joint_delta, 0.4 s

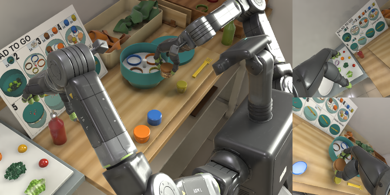R joints 141 29 -85 115 -88 97 -90, 444 -59 160, 0 0 -100, 100 -10 0, 40, tips 15 18 124, 24 73 126, 6 74 125, -10 42 56, -22 42 51. L joints 5 129 46 75 117 -90 14, 470 399 333, 0 0 -100, -100 0 0, 96, tips 15 12 123, 21 -106 124, 4 -106 125, -13 -107 122, -28 -104 102. Torso joints 131. Base. Camera -46 742 962, 41 -57 -71, -80 -60 2

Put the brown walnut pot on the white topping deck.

R457449462314436441346485t501515498i498493499m500492498r500500500l501500500 L502500501499500498500500 B500500500
